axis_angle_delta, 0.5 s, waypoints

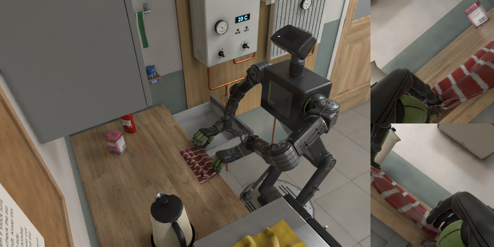R 465 -163 909, 75 17 -64, 63 14 76, 27, tips 15 26 124, 21 68 126, 4 69 126, -13 68 122, -28 70 109. L 474 24 935, 52 -10 -85, -83 17 -53, 0, tips 16 -40 125, 24 -52 126, 3 -53 126, -12 -47 122, -28 -49 110. Base. Camera 936 880 2002, -28 -73 -62, -90 43 -9

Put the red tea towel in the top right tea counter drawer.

right position: 0.6 0.4 1.2; rotation: -0.21 0.98 -0.01 13.3; gripper: 0.9; thumb: 0.0 0.8 0.0; index: 0.0 -1.2 0.0; middle: 0.0 -1.0 -0.1; ring: 0.0 -1.0 0.0; little: 0.0 -1.1 0.0
left position: 0.1 0.0 0.0; rotation: 0.03 -1.00 0.01 0.5; thumb: 0.3 -3.1 -1.5; index: -0.5 1.6 -0.8; middle: 0.1 0.8 -0.4; ring: 0.0 -0.1 0.0; little: 0.0 0.0 0.0
base: -0.1 0.0 0.0
